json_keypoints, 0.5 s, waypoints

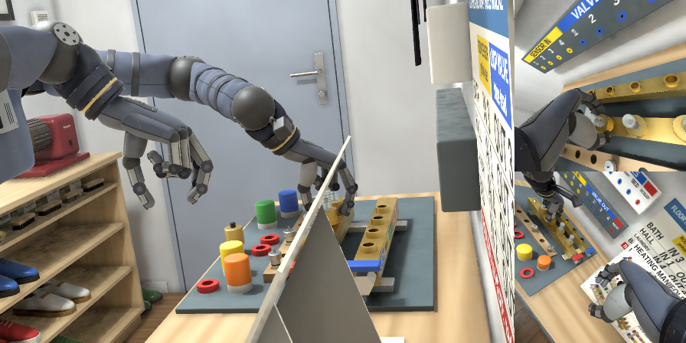R 458 -220 214, 0 1 -100, 98 20 0, 40, tips 15 19 124, 24 74 125, 7 74 125, -10 40 66, -22 39 59. L 641 90 82, 1 -1 -100, -94 -35 0, 38, tips 15 -21 124, 24 -73 125, 6 -74 125, -10 -41 65, -21 -39 59. Base. Camera 688 -990 399, -15 97 -21, 98 12 -14
{"right": {"points": [457.8, -221.1, 334.0, 428.6, -226.5, 213.9, 487.7, -214.2, 214.1], "thumb": [15.1, 19.0, 124.2], "index": [23.7, 74.4, 124.9], "middle": [6.5, 74.4, 124.7], "ring": [-10.2, 40.5, 65.9], "little": [-21.8, 38.9, 59.4]}, "left": {"points": [640.8, 90.7, 202.4, 614.4, 79.5, 82.3, 668.6, 99.8, 82.5], "thumb": [15.4, -20.6, 124.3], "index": [24.0, -73.4, 125.1], "middle": [6.2, -73.6, 125.4], "ring": [-10.0, -40.6, 65.5], "little": [-21.4, -39.3, 59.5]}, "base": [0.0, 0.0, 0.000]}

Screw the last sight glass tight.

{"right": {"points": [457.9, -221.1, 333.9, 428.6, -226.5, 213.8, 487.7, -214.2, 214.0], "thumb": [15.3, 19.1, 124.2], "index": [23.7, 74.6, 124.9], "middle": [6.6, 74.2, 124.4], "ring": [-10.3, 40.8, 65.9], "little": [-21.5, 38.9, 59.4]}, "left": {"points": [640.4, 90.2, 201.5, 628.1, 70.4, 81.6, 651.5, 109.6, 81.4], "thumb": [15.6, -29.8, 122.9], "index": [23.5, -69.2, 125.1], "middle": [6.2, -68.0, 124.0], "ring": [-10.0, -40.6, 64.2], "little": [-21.2, -38.9, 57.7]}}
